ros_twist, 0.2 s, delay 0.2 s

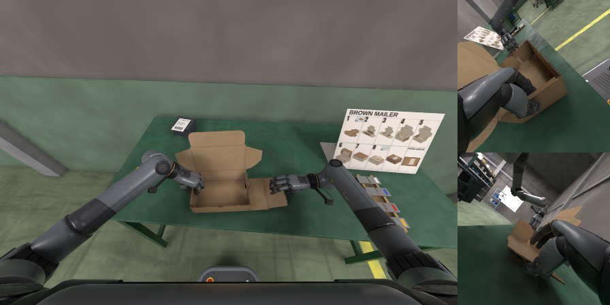R 439 -217 42, -2 67 -75, -2 75 67, 46, tips 17 15 124, 26 78 125, 6 78 124, -15 78 121. L 435 149 60, 0 0 -100, -1 100 0, 3, tips 17 -36 123, 24 -56 124, 6 -56 125, -13 -56 120. Base. Head 0 49. Camera 126 -1 667, 66 0 -75, 0 -100 0

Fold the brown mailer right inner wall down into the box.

right_twist: {linear: {x: 0.012, y: 0.013, z: 0.053}, angular: {x: 0.02, y: 0.02, z: 0.00}}
right_gripper: {position: 0.045}
right_thumb: {thumb_x: 0.000, thumb_y: 0.000, thumb_z: 0.000}
right_index: {index_x: 0.000, index_y: 0.000, index_z: 0.000}
right_middle: {middle_x: 0.000, middle_y: 0.000, middle_z: 0.000}
right_ring: {ring_x: 0.000, ring_y: 0.000, ring_z: 0.000}
left_twist: {linear: {x: 0.000, y: 0.000, z: 0.000}, angular: {x: 0.00, y: 0.00, z: 0.00}}
left_gripper: {position: 0.000}
left_thumb: {thumb_x: 0.000, thumb_y: 0.000, thumb_z: 0.000}
left_index: {index_x: 0.000, index_y: 0.000, index_z: 0.000}
left_middle: {middle_x: 0.000, middle_y: 0.000, middle_z: 0.000}
left_ring: {ring_x: 0.000, ring_y: 0.000, ring_z: 0.000}
cmd_vel: {linear: {x: 0.000, y: 0.000}, angular: {z: 0.00}}
head: {pan: 0.00, tilt: 0.00}
